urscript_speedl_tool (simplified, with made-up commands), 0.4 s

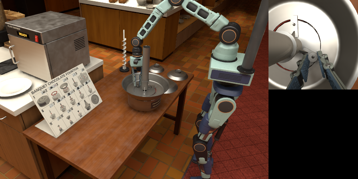R 32 782 1292, 3 97 -22, -99 0 -13, 24. Base. Camera 923, 1 54 84, 100 -1 0

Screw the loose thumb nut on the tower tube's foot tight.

speedl(in_tool([-0.001, 0.001, 0.002, -0.01, 0.00, 0.01]), a=5)
rq_move(183)
set_base([0.000, 0.000, 0.000])
